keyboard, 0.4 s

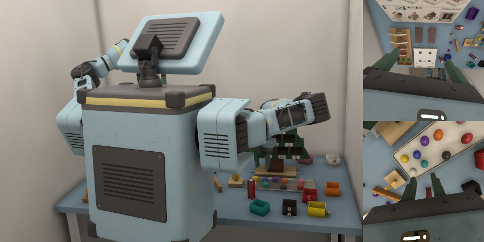R 280 660 1494, 4 100 5, 80 0 -60, 34. L -158 351 1715, 0 100 0, 89 0 -46, 110. Base. Camera 765, -2 28 96, 100 8 0

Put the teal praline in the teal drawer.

B 21 24 -3.0
